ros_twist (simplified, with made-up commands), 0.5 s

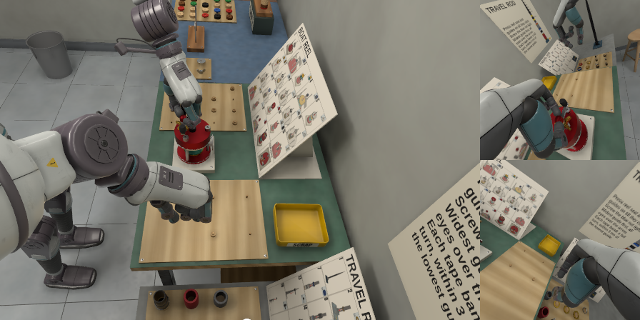R 601 -315 189, 0 0 -100, 100 -1 0, 11, tips 22 36 153, 23 80 155, 9 55 92. L 586 -4 143, 1 0 -100, -64 77 0, 5, tips 24 -39 133, 27 -74 135, 9 -55 80. Base. Camera 643 -603 728, 11 62 -78, 99 -7 8

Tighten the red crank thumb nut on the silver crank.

right_twist: {linear: {x: 0.000, y: 0.000, z: 0.000}, angular: {x: 0.00, y: 0.00, z: 0.00}}
right_gripper: {position: 0.011}
right_thumb: {thumb_x: 0.000, thumb_y: 0.000, thumb_z: 0.000}
right_index: {index_x: 0.000, index_y: 0.000, index_z: 0.000}
right_middle: {middle_x: 0.000, middle_y: 0.000, middle_z: 0.000}
left_twist: {linear: {x: 0.000, y: 0.000, z: 0.000}, angular: {x: 0.00, y: 0.00, z: 0.00}}
left_gripper: {position: 0.010}
left_thumb: {thumb_x: 0.000, thumb_y: 0.009, thumb_z: 0.000}
left_index: {index_x: 0.000, index_y: -0.008, index_z: 0.000}
left_middle: {middle_x: 0.000, middle_y: 0.000, middle_z: 0.000}
cmd_vel: {linear: {x: 0.000, y: 0.000}, angular: {z: 0.000}}
